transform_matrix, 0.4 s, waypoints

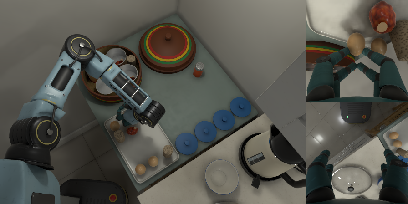R 348 17 1098, 0 0 -100, 0 100 0, 112, tips 19 -66 131, 19 66 131, -19 66 131, -19 -66 131. L 235 437 919, -56 26 -79, -42 -91 0, 23, tips 19 18 131, 19 -22 131, -19 -8 127, -19 8 127. Base. Camera 382 92 1898, -3 38 -93, 100 8 0
right matrix: -1.000 0.000 -0.002 0.348 0.000 1.000 -0.002 0.017 0.002 -0.002 -1.000 1.098; gripper: 0.112; thumb: 0.019 -0.066 0.131; index: 0.019 0.066 0.131; middle: -0.019 0.066 0.131; ring: -0.019 -0.066 0.131
left matrix: 0.714 -0.424 -0.556 0.235 -0.337 -0.906 0.258 0.437 -0.613 0.003 -0.790 0.919; gripper: 0.023; thumb: 0.019 0.018 0.131; index: 0.019 -0.022 0.131; middle: -0.019 -0.008 0.127; ring: -0.019 0.008 0.127
base: 0.000 0.000 0.000

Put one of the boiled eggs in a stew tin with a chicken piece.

right matrix: -1.000 0.000 -0.001 0.348 0.000 1.000 -0.001 0.016 0.001 -0.001 -1.000 1.098
left matrix: 0.660 -0.548 -0.513 0.228 -0.431 -0.836 0.339 0.487 -0.615 -0.003 -0.789 0.993; gripper: 0.009; thumb: 0.019 0.009 0.128; index: 0.019 -0.008 0.127; middle: -0.019 -0.007 0.127; ring: -0.019 0.007 0.127
